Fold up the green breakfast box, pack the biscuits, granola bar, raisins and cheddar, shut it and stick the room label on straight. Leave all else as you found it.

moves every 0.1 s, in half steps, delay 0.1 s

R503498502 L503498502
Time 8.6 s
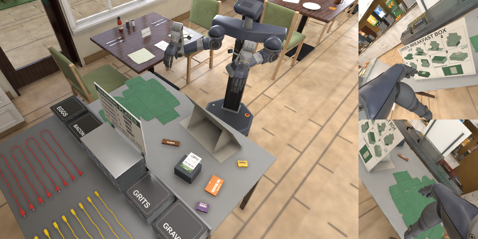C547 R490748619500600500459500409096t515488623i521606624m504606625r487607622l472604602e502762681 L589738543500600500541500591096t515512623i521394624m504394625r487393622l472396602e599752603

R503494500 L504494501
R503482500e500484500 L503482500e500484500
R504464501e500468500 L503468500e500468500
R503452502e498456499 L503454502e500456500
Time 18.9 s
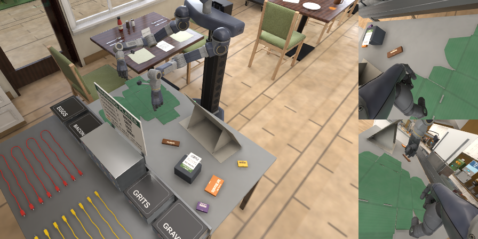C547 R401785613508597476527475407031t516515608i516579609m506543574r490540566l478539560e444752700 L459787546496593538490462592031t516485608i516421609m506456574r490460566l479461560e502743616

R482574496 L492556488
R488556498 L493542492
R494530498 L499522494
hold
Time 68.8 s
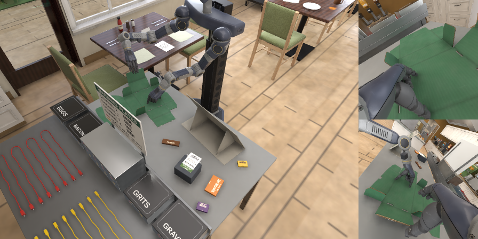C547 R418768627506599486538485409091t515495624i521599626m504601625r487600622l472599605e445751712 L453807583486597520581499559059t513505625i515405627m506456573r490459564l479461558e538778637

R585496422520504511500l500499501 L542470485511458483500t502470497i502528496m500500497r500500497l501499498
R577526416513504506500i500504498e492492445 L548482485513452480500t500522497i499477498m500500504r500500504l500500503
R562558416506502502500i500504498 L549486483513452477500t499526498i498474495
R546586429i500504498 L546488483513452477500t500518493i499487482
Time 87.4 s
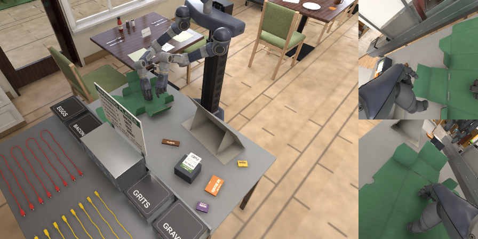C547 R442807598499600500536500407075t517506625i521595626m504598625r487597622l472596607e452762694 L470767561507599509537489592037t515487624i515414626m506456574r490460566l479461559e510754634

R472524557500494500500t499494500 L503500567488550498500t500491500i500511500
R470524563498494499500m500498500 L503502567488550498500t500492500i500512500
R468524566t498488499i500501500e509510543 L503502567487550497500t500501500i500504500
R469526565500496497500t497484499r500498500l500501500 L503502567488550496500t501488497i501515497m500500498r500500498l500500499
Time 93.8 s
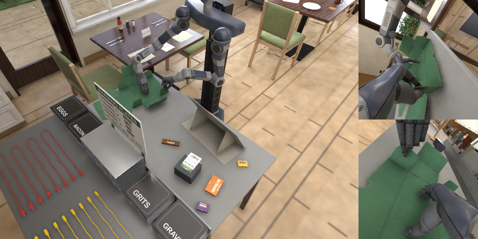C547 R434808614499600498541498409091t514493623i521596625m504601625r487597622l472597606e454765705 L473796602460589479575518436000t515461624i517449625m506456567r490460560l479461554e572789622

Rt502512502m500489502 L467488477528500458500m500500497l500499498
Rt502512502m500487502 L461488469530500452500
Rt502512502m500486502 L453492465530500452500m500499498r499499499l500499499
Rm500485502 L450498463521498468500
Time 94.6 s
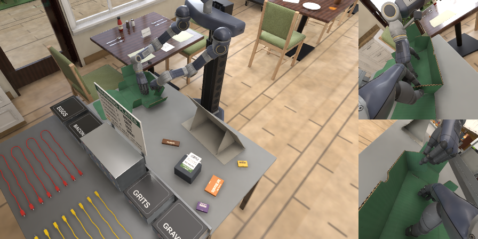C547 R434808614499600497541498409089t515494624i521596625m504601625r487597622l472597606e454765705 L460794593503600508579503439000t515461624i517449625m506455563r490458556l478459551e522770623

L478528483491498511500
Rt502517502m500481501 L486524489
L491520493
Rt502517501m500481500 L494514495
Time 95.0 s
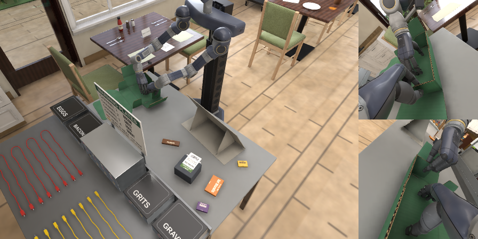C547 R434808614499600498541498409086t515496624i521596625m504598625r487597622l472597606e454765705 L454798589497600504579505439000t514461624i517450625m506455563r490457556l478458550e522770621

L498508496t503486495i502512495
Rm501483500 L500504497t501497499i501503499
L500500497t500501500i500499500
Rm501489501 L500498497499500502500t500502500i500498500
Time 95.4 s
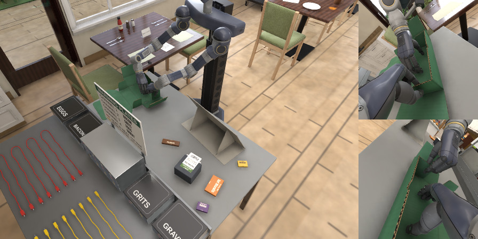C547 R433808614499600498541499409080t515498624i521596625m504591625r487597622l472597606e454764705 L454799589497600504579505439000t514462624i517449625m506455563r490457556l478458550e522770621

Rm500491501 L492496494t500503500i499497500
Rm500492501 L471498479t500505500i499493500m500500501r500500501l500500501e476478486
Rt501514501m500494501 L444498461499500502500t500512500i498485500m500502504r500502504l501502503e458460466
Rt501513501 L420498444t501508500m500501507r500501503l500501504e448444443
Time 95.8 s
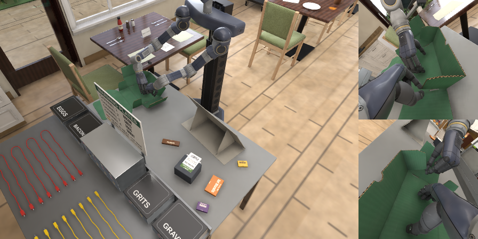C547 R433808614499600498541499409079t515499624i521596625m504590625r487597622l472597606e454764705 L451798587496600503579505439000t514466624i516446625m506455563r490457556l478458551e520768620

Rm500496502 L410498436498500503500m500500505r500502506l501502504e448432428
Rt501512502m500497502 L415496437m500500503r500500504l500501505
Rm500498502 L426498446498500503500m500500502r500500504l500500503
Rt501511501m500499502 L441498455498498503500m500500502r500500502l500500503
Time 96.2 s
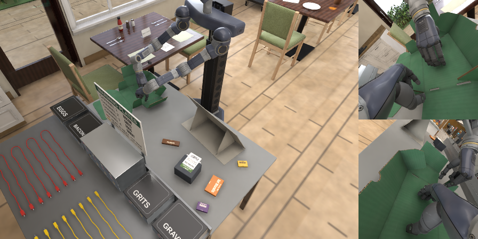C547 R433808614499600498541499409079t515500625i521596625m504591625r487597622l472597606e454764705 L433798574495600503579506439014t515474624i515432625m507456569r490459562l478461556e509754605

Rt501510501m500500502 L456500468498498503500m500500502r500500502
Rt501509501m500501502 L475500483m500500502
Rm500501502 Lm500500502r500501501l501500501
Rt501508501m500502502 Lm499500502r500501501
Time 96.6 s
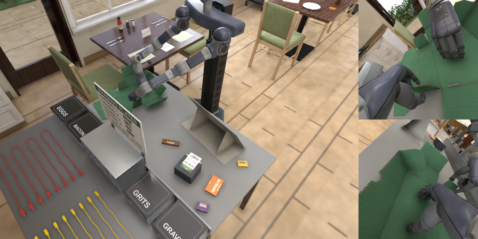C547 R433807614499600499541499409078t516501625i521596625m504591625r487597622l472597606e454764705 L423797567494600502579506439014t515474624i515432625m507457572r490459565l478461559e506741591

Rm500503501
Rt500507500m500504501 Lm500500501
Rt500506500m500505501
Rt500505500m500506501 L503502500
Rt500504500
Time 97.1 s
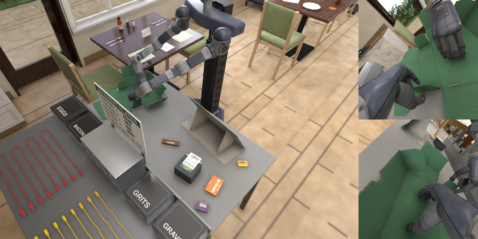C547 R433808614499600499541499409078t515501625i521596625m504592625r487597622l472597606e454764705 L423797567494600501579506439014t515474624i515432625m507457574r490460566l479461560e507742591

Rm500507501
Rt500503500m500508501
Rt500502501m499509502
hold
Rt500501501m499510502 Lt500496500i500504500
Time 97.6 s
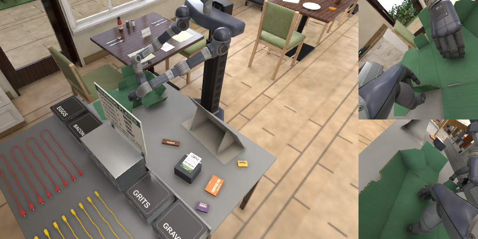C547 R433808614499600499541499409078t515501625i521596625m504592625r487597622l472597606e454765706 L423797567494600501579506439014t515474624i515432625m507457574r490460566l479461560e507742592

Rm499511501
Rt500499500m499512501 Li500504500
Rm499513501 Lt500497500i501505500
Rt500498499m499514500 Lt500497500
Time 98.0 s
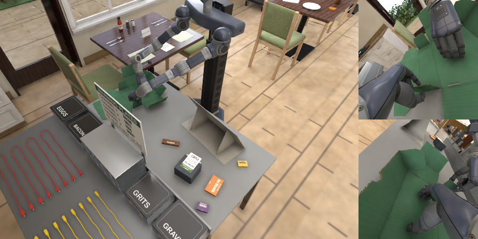C547 R433807614499600499541499409078t515501625i521596625m504592625r487597622l472597606e454765706 L423797567494600501579506439008t515470624i515437625m507457574r490460566l479461560e507742592

Rm499515500 Lt500497500i501505500
Rt500497499 Lt500497500i500504500
Rt500496500m499516500 Lt500497500i500504500
Rt500496500 Lt500497500i500505500
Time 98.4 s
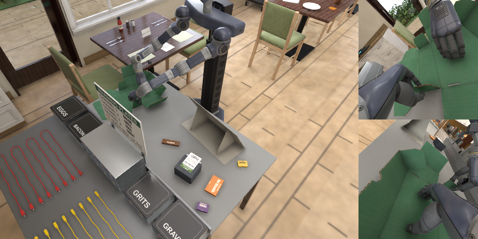C547 R433808614499600498541499409081t515500624i521596625m504596625r487597622l472597606e454765706 L423797567494600501579506439002t515466624i516442625m507457574r490460566l479461560e507742592

Rt500496500 Lt500497500i501505500
Rt500496500 Lt500497500i501505500
Rm500507500 Lt500497501i501504500
Rt500495499m500506500 Lt500498500i500502500
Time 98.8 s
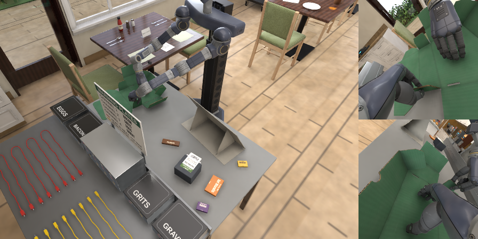C547 R433808614499600499541499409084t515499625i521596625m503601625r487597622l472597606e454765705 L424797567494600501579506439000t515463624i517446626m507457574r490460566l479461560e507742592

Rt500495499m500504500 Lt500493498i501508497m500500499r500500499l500500499
Lt501485494i502516493m500500497r500500497l500500497
Rt500495499m501503501 Lt503480491i504521490
Rm501502501 L499498502m500500497r500500497l501500497
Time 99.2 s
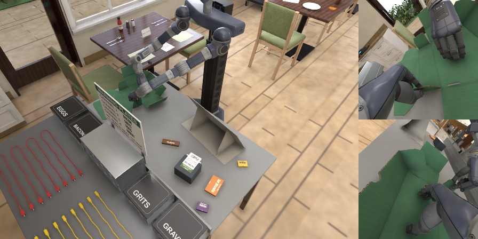C547 R434808614499600499541499409085t515499624i521596625m504601625r487597622l472597606e454765705 L424798567494600502579506439000t515462624i517449625m507457572r490460564l479461558e507742592

Rm501501501 L498496506501502498500t503479492i504520491m500500497r500500497l501499498
Rt500495499m500500501 L501492508502502497500m500500497l501499498
Rm500499501 L508488509m500500497r500500497l500500498
Rt499495500m500499502 L516486512
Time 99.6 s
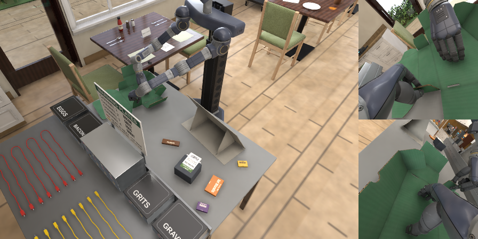C547 R433808614499600498541499409086t515498624i521596625m504600625r487597622l472597606e454765705 L424797568495600503579506438000t515461624i517449625m507457568r490460561l479460555e506741591

Rm500498502 L522484517i504521490m500500497r500499497l500500498
L528484520501500498500
Rm500498501 L533486523
Rm499497501 L533490526t505481492m500499498r499499499l500499499
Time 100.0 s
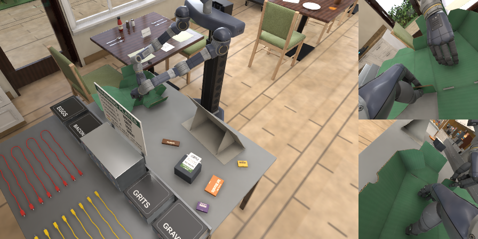C547 R434808614499600498541499409087t515496625i521596625m505599625r487597622l472597606e454765705 L428794571495600503579506439000t513460624i517449625m507457565r490459558l479460553e507748599

Rt500498499 L536494529499500502500
Rt500500499m498496502 L540502530493500509500
Rm497496502 L542510531487500520500t507481492m500499499r500499499l500499499
Rt500501500 L542518531480502528500e555570569
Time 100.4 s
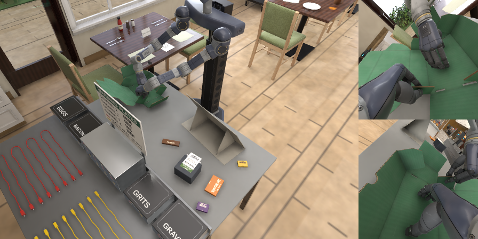C547 R434808614499600498542498409088t515494624i521596625m506599625r487597622l472597606e454765705 L436794576488599498579508439000t512460623i517449625m507456563r490458557l478459552e511758609

Rt500502500m497495502 L539526528478502531500
Rt501503501m497494502 L534530525479502529500
Rt501503501m497493502 L529534521483500525500t509481492r500499499
Rt501503501 L519534515488500516500
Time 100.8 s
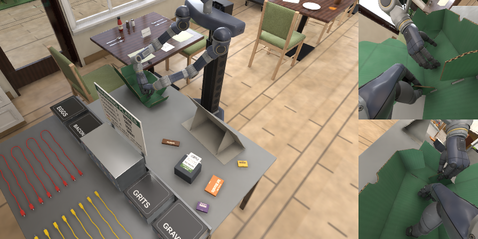C547 R434808614499600498542498409088t514495624i521596625m505599625r487597622l472597606e454765705 L443798582464591482575517437000t512460623i517449625m507455563r490458556l478458551e529775625

Rt501504501m497492502 L507532511
L501532506
Rt502505501m497491502 L499534502504500495500
Rt503505501 L498532496
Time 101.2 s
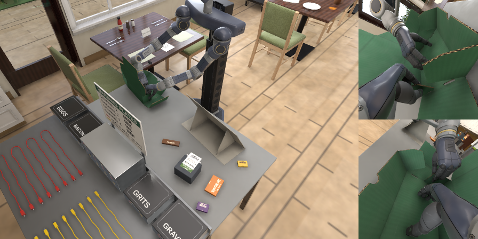C547 R434808614499600498542498409087t513495624i521596625m504599625r487597622l472597606e454765705 L444801584460590480575518436000t513460623i517449625m507455563r490457555l478458551e533778626

Rt503506501m498490501 L497528495502500494500
Rm498489501 Lt504481492
Rt504507501
Ri500498500m499491501l500502499
R492508507t502509501i500494500m500493500r500496500l500498501 Lt506472486i506530483
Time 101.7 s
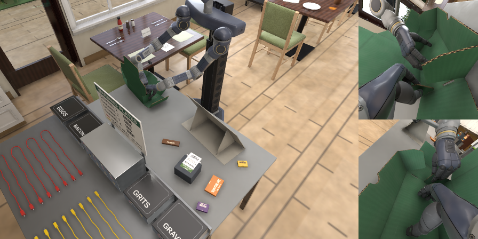C547 R434808614499600497542498409087t513495624i521596625m503599625r487597622l472597606e454765705 L444801584461590480575518436000t512460623i517449625m507454562r490457555l478458551e533778626

R493480505t502508501m500494500l500498501e488486506 Lt507469484i507533480
R503452505501514498500r500496500e492490519 Lt507468483i507533479
R519432508496530499500t500506500i500496500m501499500r500498500l500497501e508504535
R536438513493542499500t500500499i501500500m501498500e528522542
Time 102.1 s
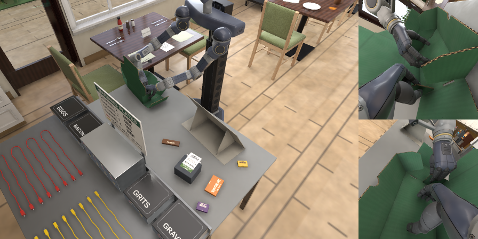C547 R434803615500600499538499408074t515503625i520591625m503593625r488593622l472595607e453763707 L443801583461590480575518436000t512460623i517450625m507454561r490457555l478458551e532778626

R541452512491548498500t500499500e540532542
R544460512491550498500
R544460512490550500500l501499501
R550466517490548500500l501500500
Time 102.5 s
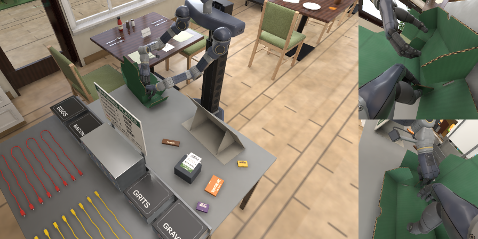C547 R442791618499600493505493400073t515503624i521590625m504591625r488592622l472593608e460770716 L443801583461590480575518436000t511460623i517450625m507454561r490457555l478458551e532778626

R557478525491544498500
R556506529494532498500l500501500
R546540529498514499500e603544515
R531556519e591530514
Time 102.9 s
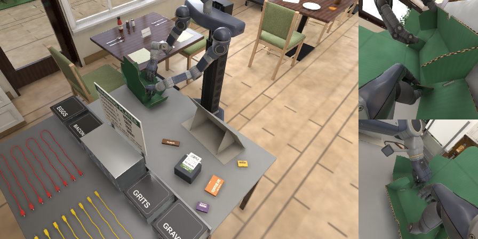C547 R455788624496599486473485405073t515503625i521591625m504591625r488592622l473592608e484782720 L443801583461590480575519436000t511460623i517450625m507454561r490457555l478458551e532778626

R513556506e563518507
R493540492e524508499
R477516484
R469496478
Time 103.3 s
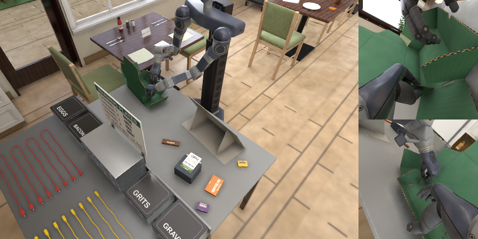C547 R456798625496599486473486405073t515503625i521591625m504591625r488592622l473593608e490784720 L443801583461590480575519436000t511460623i517450625m507454562r490457555l478458551e532777626

R464484474
R462480474
R462480474
R463486476t498503500 L504528498496502502500
